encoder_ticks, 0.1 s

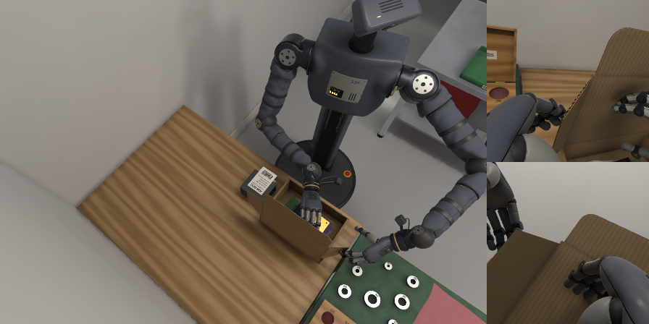R joints 21 11 -56 97 -58 -42 77, 577 65 200, 79 23 -57, 55 17 82, 67, tips 15 6 125, 21 88 126, 4 87 126, -13 87 122, -27 90 109. L joints 57 58 -69 86 123 -38 1, 577 196 228, -19 -74 -65, -97 26 0, 90, tips 15 5 125, 21 -100 125, 4 -99 125, -13 -100 122, -28 -99 105. Torso joints 813. Base. Camera 940 4 1386, -39 -21 -89, -39 92 -5
2292,2168,1407,3151,1388,1572,2925,67,15,6,125,21,88,126,4,87,126,-13,87,122,-27,90,109,2700,2707,1258,3030,3451,1610,2062,90,15,5,125,21,-100,125,4,-99,125,-13,-100,122,-28,-99,105,813,0,0,2048

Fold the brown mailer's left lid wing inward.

2294,2169,1408,3150,1393,1573,2924,67,15,6,125,21,88,126,4,88,126,-14,89,122,-28,91,109,2700,2707,1258,3031,3452,1608,2061,86,15,6,125,21,-92,126,4,-100,125,-13,-101,122,-28,-100,105,813,0,0,2048
